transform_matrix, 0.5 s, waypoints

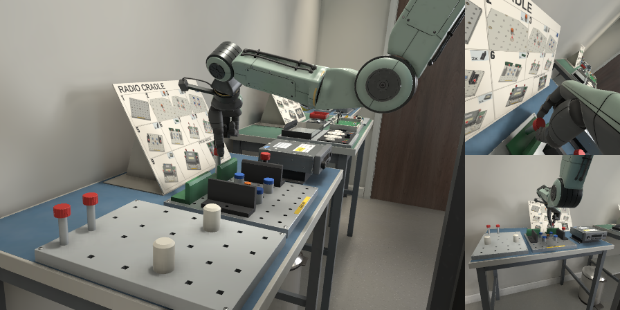R 321 -521 924, -1 -1 -100, -50 -87 1, 7, tips 13 37 149, 26 73 150, 8 54 84, -13 51 74. Base. Camera 737 384 1157, -44 -87 -24, -90 44 5
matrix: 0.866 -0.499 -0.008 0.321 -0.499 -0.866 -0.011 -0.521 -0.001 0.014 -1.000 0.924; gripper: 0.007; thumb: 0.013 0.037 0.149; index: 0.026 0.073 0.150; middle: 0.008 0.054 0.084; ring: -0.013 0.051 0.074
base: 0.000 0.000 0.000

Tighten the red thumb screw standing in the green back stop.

matrix: 0.866 -0.500 -0.008 0.322 -0.500 -0.866 -0.010 -0.521 -0.002 0.013 -1.000 0.924; gripper: 0.015; thumb: 0.018 0.031 0.148; index: 0.021 0.080 0.150; middle: 0.008 0.054 0.083; ring: -0.013 0.051 0.073
base: 0.000 0.000 0.001
